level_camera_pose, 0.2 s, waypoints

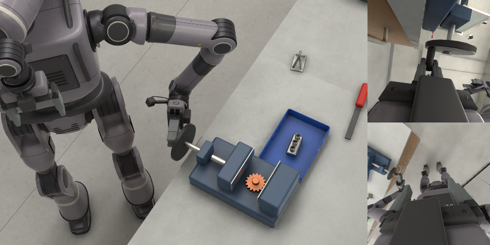R -427 1062 697, 0 100 0, -98 0 -21, 94. L -163 1476 848, -11 -10 -99, 6 -99 9, 18. Camera 1507, -7 85 52, 100 9 0
R393766424500600500402500479094 L459869462489490401506401509018

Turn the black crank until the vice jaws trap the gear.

L454867454489490401506401509016
